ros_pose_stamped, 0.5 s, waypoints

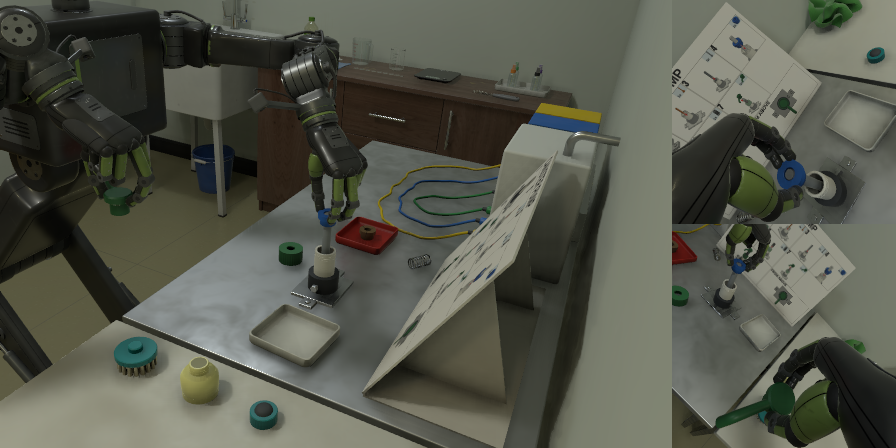R 341 -232 224, -1 0 -100, 97 26 -1, 30, tips 15 23 124, 24 67 125, 6 69 125, -10 43 56, -22 42 51. L 547 12 155, 0 0 -100, -90 43 0, 26, tips 16 -24 124, 24 -65 126, 5 -65 124, -10 -43 56, -22 -41 51. Base. Camera 910 -747 563, -37 81 -46, 89 45 7
right_pose: {position: {x: 0.3412, y: -0.2317, z: 0.2242}, orientation: {x: -0.609, y: -0.793, z: 0.001, w: 0.004}}
right_gripper: {position: 0.0304}
right_thumb: {thumb_x: 0.0152, thumb_y: 0.0228, thumb_z: 0.1243}
right_index: {index_x: 0.0236, index_y: 0.0674, index_z: 0.1253}
right_middle: {middle_x: 0.0059, middle_y: 0.0690, middle_z: 0.1248}
right_ring: {ring_x: -0.0100, ring_y: 0.0430, ring_z: 0.0559}
right_little: {little_x: -0.0220, little_y: 0.0418, little_z: 0.0507}
left_pose: {position: {x: 0.5468, y: 0.0118, z: 0.1549}, orientation: {x: 0.535, y: -0.845, z: 0.000, w: 0.000}}
left_gripper: {position: 0.0259}
left_thumb: {thumb_x: 0.0156, thumb_y: -0.0243, thumb_z: 0.1245}
left_index: {index_x: 0.0243, index_y: -0.0651, index_z: 0.1259}
left_middle: {middle_x: 0.0054, middle_y: -0.0652, middle_z: 0.1244}
left_ring: {ring_x: -0.0099, ring_y: -0.0426, ring_z: 0.0558}
left_little: {little_x: -0.0217, little_y: -0.0413, little_z: 0.0509}
base: {forward: 0.0000, left: 0.0000, turn_left: 0.000}

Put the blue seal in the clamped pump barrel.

right_pose: {position: {x: 0.3412, y: -0.2316, z: 0.2243}, orientation: {x: -0.609, y: -0.793, z: 0.001, w: 0.004}}
right_gripper: {position: 0.0156}
right_thumb: {thumb_x: 0.0164, thumb_y: 0.0410, thumb_z: 0.1195}
right_index: {index_x: 0.0220, index_y: 0.0581, index_z: 0.1234}
right_middle: {middle_x: 0.0065, middle_y: 0.0616, middle_z: 0.1221}
right_ring: {ring_x: -0.0102, ring_y: 0.0433, ring_z: 0.0558}
right_little: {little_x: -0.0216, little_y: 0.0419, little_z: 0.0506}
left_pose: {position: {x: 0.5461, y: 0.0109, z: 0.1236}, orientation: {x: 0.535, y: -0.845, z: 0.001, w: 0.000}}
left_gripper: {position: 0.0113}
left_thumb: {thumb_x: 0.0178, thumb_y: -0.0403, thumb_z: 0.1204}
left_index: {index_x: 0.0224, index_y: -0.0553, index_z: 0.1237}
left_middle: {middle_x: 0.0054, middle_y: -0.0599, middle_z: 0.1223}
left_ring: {ring_x: -0.0101, ring_y: -0.0429, ring_z: 0.0556}
left_little: {little_x: -0.0212, little_y: -0.0409, little_z: 0.0518}
base: {forward: 0.0001, left: 0.0000, turn_left: 0.000}
